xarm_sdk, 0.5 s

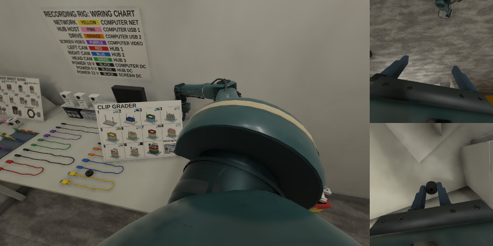R 386 -653 67, 0 0 -100, 99 11 0, 28. L 131 459 227, 0 0 -100, -100 0 0, 110. Base. Head -63 40. Camera 67 -76 578, 35 -68 -64, -89 -45 0
right.set_servo_cartesian([385.6, -652.6, 66.8, 179.8, 0.2, 96.1])
right.set_gripper_position(216)
left.set_servo_cartesian([131.1, 458.9, 227.3, -179.9, 0.1, -90.2])
left.set_gripper_position(850)
base.move(0.0, 0.0, 0.0)
head.move(-63.2, 40.0)

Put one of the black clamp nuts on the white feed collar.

right.set_servo_cartesian([425.2, -656.1, 180.3, 179.8, 0.0, 105.0])
right.set_gripper_position(179)
left.set_servo_cartesian([131.4, 458.9, 227.2, -179.9, 0.0, -90.3])
head.move(-63.1, 40.0)
